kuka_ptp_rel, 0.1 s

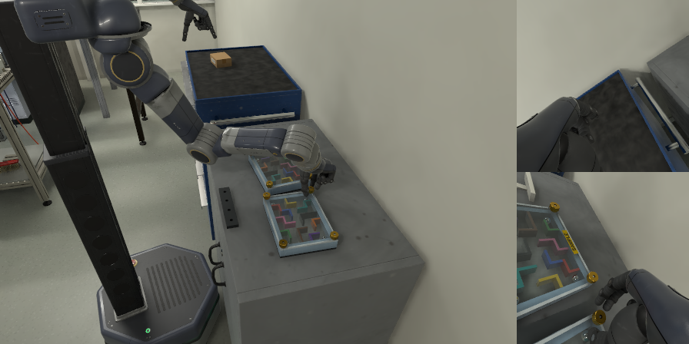R joints 7 34 50 85 11 -100 -76, 469 -402 49, 0 0 -100, 91 42 0, 30, tips 15 24 124, 24 69 126, 6 69 126, -10 40 66, -21 39 60. L joints 87 93 -65 122 88 -77 30, 402 292 302, 0 0 -100, -99 12 0, 71, tips 15 12 123, 15 -104 124, 6 -44 74, -10 -41 66, -21 -39 60. Torso joints 690. Base. Camera 17 -979 643, 36 72 -60, 90 -45 0

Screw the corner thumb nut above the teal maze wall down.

R: PTP_REL {A1 2.37, A2 1.74, A3 -1.91, A4 -3.33, A5 -0.12, A6 -2.81, A7 -5.30}
R: GRIP(30.7)
L: GRIP(71.1)
